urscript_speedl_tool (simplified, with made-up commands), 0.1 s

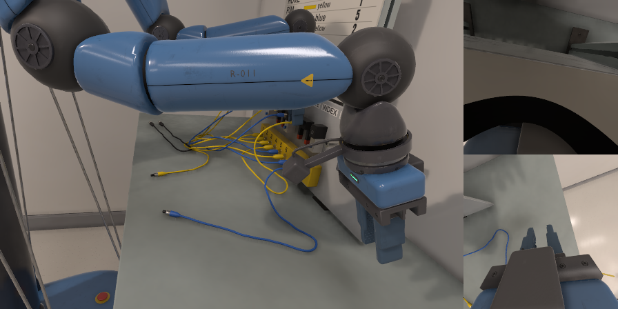R 218 219 292, 38 93 4, 11 0 -99, 25. L 191 178 724, 18 98 5, 25 0 -97, 10. Base. Camera 362, 4 38 92, 99 -12 0

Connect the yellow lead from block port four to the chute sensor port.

right: speedl(in_tool([0.000, 0.000, 0.000, 0.00, 0.00, 0.00]), a=5)
right: rq_move(186)
left: speedl(in_tool([-0.005, 0.000, 0.001, 0.02, 0.02, -0.10]), a=5)
left: rq_move(192)
set_base([0.000, 0.000, 0.00])
